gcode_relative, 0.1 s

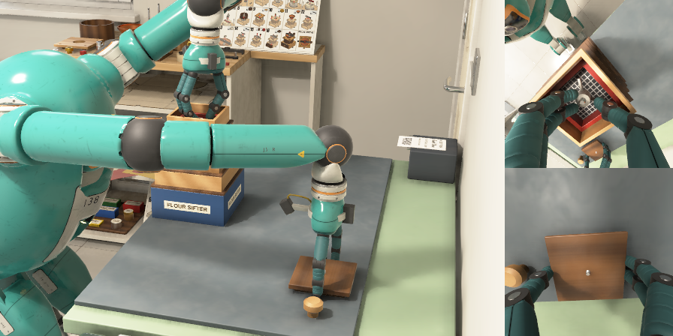R 682 -230 32, 0 -1 -100, 1 100 -1, 100, tips 0 -60 147, 12 57 147, -12 57 147. L 381 15 220, -2 -5 -100, 72 69 -5, 21, tips 0 16 146, 12 -23 146, -12 -22 146. Base. Camera 832 -1354 688, -23 90 -38, 97 25 1

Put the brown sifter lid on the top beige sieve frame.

T1 G91 G1 X-5.6 Y3.7 Z11.7 A0.0 B0.0 C0.0 S85.1
T2 G91 G1 X0.2 Y1.1 Z12.8 A0.0 B0.0 C0.0 S20.8
